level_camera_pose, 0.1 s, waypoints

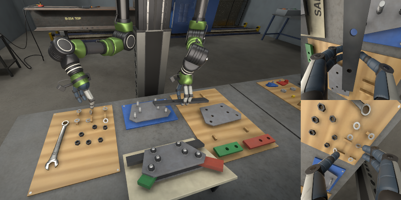R -277 430 496, 0 100 0, -78 0 62, 55, tips 0 -37 146, 12 35 146, -12 35 146. L 178 452 550, -1 92 -38, -29 37 88, 33, tips 0 27 144, 12 -23 146, -12 -23 146. Base. Camera 537, 2 63 77, 100 -4 0
R431608374500600500422500562055t500500500i500500500m500500500 L544613388499592462471537588033t500500500i500500500m500500500 B500500500

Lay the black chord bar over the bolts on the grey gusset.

R431608374501600500421501561055i500500501 L528612391497595468471530591018t500457475i500537482m500538481
